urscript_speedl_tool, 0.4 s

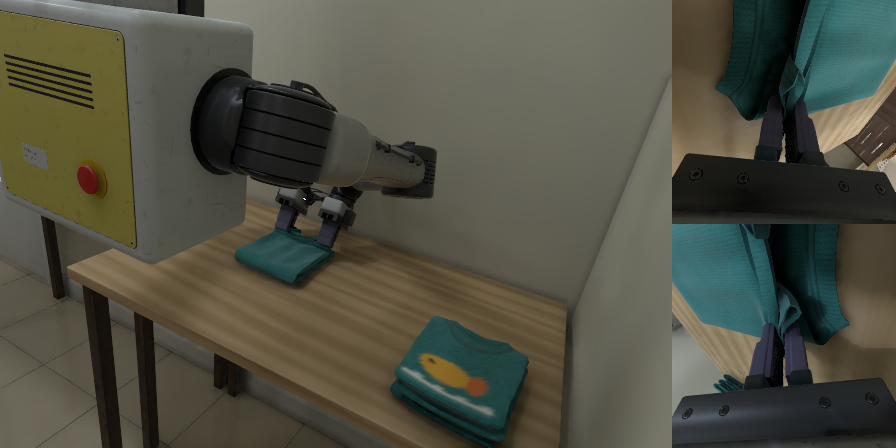R 35 491 1016, -25 84 -48, 39 54 75, 7. L -79 491 1078, -25 84 -48, -39 -54 -74, 8. Base. Camera 533, 5 40 92, 99 -12 0

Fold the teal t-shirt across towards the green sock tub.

speedl(in_tool([0.001, 0.012, -0.005, -0.10, 0.01, 0.00]), a=5) # right
rq_move(206) # right
speedl(in_tool([0.000, -0.011, -0.007, 0.11, 0.00, 0.00]), a=5) # left
rq_move(207) # left
set_base([0.000, 0.000, 0.000])
